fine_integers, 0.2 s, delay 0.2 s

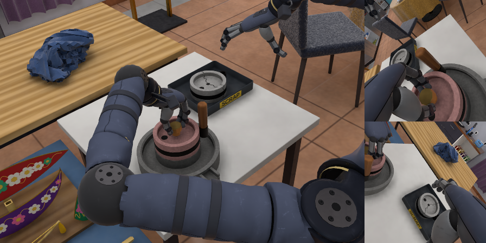R 521 -111 241, 0 0 -100, 88 48 0, 96, tips 15 -36 107, 21 129 107, 4 130 108, -13 131 104, -31 125 84. L 536 160 137, 0 0 -100, -19 98 0, 25, tips 15 -25 124, 24 -66 125, 6 -66 125, -10 -43 56, -22 -42 51. Camera -87 582 785, 62 -44 -65, -63 -77 -8
52131,-11089,24140,16031,26993,41,9600,1506,-3577,10663,2116,12932,10740,385,12990,10811,-1280,13095,10439,-3053,12470,8382,53643,15952,13663,-2923,31264,58,2549,1478,-2532,12422,2374,-6552,12549,570,-6611,12536,-1010,-4260,5608,-2190,-4177,5110

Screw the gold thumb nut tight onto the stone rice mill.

52152,-11076,24185,16029,26995,41,9600,1498,-3593,10649,2042,12929,10677,380,12992,10804,-1271,13008,10502,-3034,12455,8385,53678,15961,13632,2034,31345,-7,1079,1608,-4558,11831,2189,-5329,12181,571,-5661,12205,-1057,-4208,5649,-2151,-4183,5125
